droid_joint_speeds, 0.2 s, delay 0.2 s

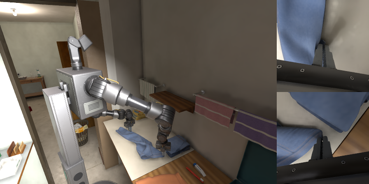R joints 57 47 -112 80 -31 -17 90, 459 -393 38, 17 4 -98, 48 -88 5, 3. L joints 17 -7 -31 63 6 -81 114, 481 67 24, 5 6 -100, 100 -3 5, 5. Torso joints 932. Base. Camera -247 -925 874, 62 71 -33, 74 -67 -5

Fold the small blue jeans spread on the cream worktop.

[0.00, 0.00, 0.00, 0.00, 0.00, 0.00, 0.00, 0.96, 0.04, 0.02, -0.01, 0.05, 0.00, -0.02, -0.03, 0.94, 0.000, 0.000, 0.000, 0.00]
